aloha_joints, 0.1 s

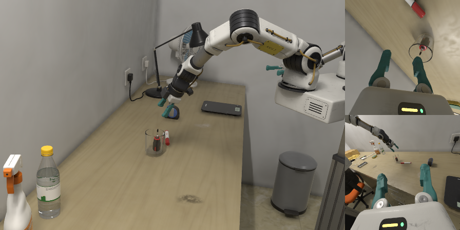R joints 76 77 57 118 28 48 42, 413 -109 301, 21 98 -7, 98 -21 2, 72. L joints 84 64 49 105 80 -24 -71, 436 490 180, 44 20 -88, -89 22 -39, 48. Torso joints 776. Camera -746 1291 691, 76 -55 -35, -56 -83 8
[1.465, 1.115, 0.851, 1.828, 1.389, -0.419, -1.241, 0.66, 1.330, 1.344, 0.990, 2.059, 0.495, 0.831, 0.741, 1.00, 0.776]

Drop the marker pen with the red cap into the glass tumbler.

[1.464, 1.145, 0.871, 1.813, 1.474, -0.433, -1.182, 0.66, 1.330, 1.344, 0.990, 2.059, 0.495, 0.831, 0.741, 1.00, 0.776]
